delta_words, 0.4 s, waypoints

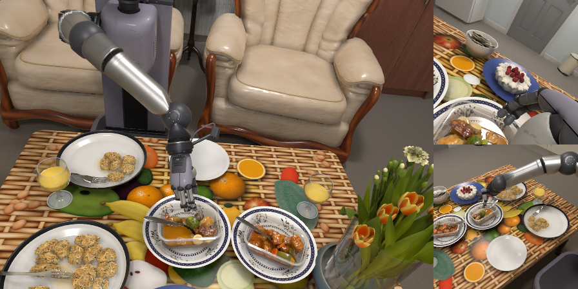R 32 620 526, 33 94 -3, -11 1 -99, 37, tips 13 15 104, 20 65 106, 5 65 105, -9 34 56. Camera 1202, 9 64 76, 99 -14 0

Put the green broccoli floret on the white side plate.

R right 6 down 80 near 7 tipaway 0 open 1t500500500i500500500m500500500r500500500
